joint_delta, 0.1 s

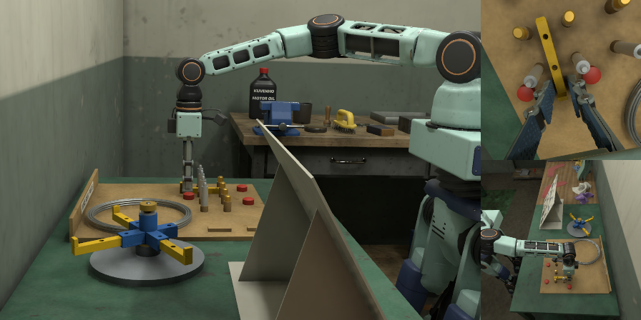R joints 54 83 67 66 -73 73 -172, 606 -257 888, 0 0 -100, 0 100 0, 24. Torso joints 454. Base. Camera 640 1147 1249, -12 -97 -21, -99 11 4

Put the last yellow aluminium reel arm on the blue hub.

R500502497501498495501500 B500500500
